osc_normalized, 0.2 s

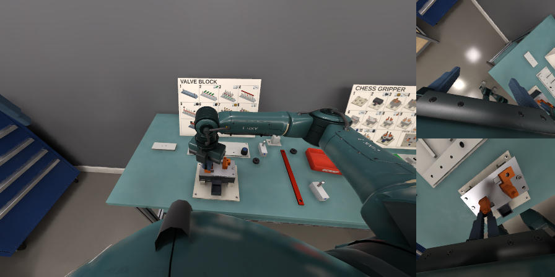R 396 -61 962, 0 0 -100, -59 -80 0, 9. L 403 400 1210, 24 8 -97, 34 -94 0, 110. Base. Head -10 45. Camera 109 -14 1396, 70 -12 -71, -17 -98 0

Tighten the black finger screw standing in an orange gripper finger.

[0.009, 0.008, 0.000, -0.004, 0.000, -0.709, 0.99, 0.000, 0.000, 0.000, 0.000, 0.000, 0.000, -1.00, 0.000, 0.000, 0.000, 0.000, 0.000]
